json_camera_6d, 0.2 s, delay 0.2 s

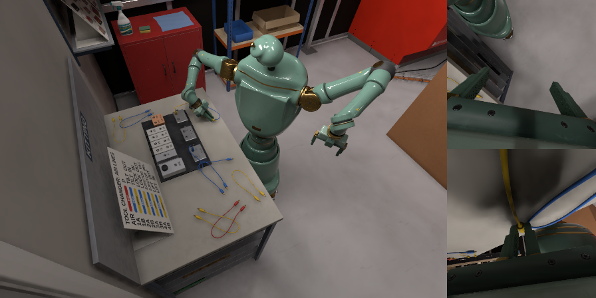R -79 -200 1586, 65 62 43, 34 -75 57, 12. L 475 -6 1131, 4 49 87, 86 43 -28, 110. Base. Camera 2020, 0 -60 -80
{"right": {"position": [-0.079, -0.200, 1.586], "rotation": [-0.675, 0.228, 0.702, 0.340, -0.748, 0.570], "gripper": 0.012}, "left": {"position": [0.475, -0.006, 1.131], "rotation": [0.514, -0.760, 0.397, 0.857, 0.431, -0.282], "gripper": 0.110}, "base": [0.000, 0.000, 0.000]}

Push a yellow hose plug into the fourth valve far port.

{"right": {"position": [-0.120, -0.221, 1.530], "rotation": [-0.750, 0.053, 0.659, 0.370, -0.792, 0.485], "gripper": 0.000}, "left": {"position": [0.475, -0.006, 1.131], "rotation": [0.514, -0.761, 0.397, 0.857, 0.431, -0.283], "gripper": 0.110}, "base": [0.000, 0.000, 0.000]}
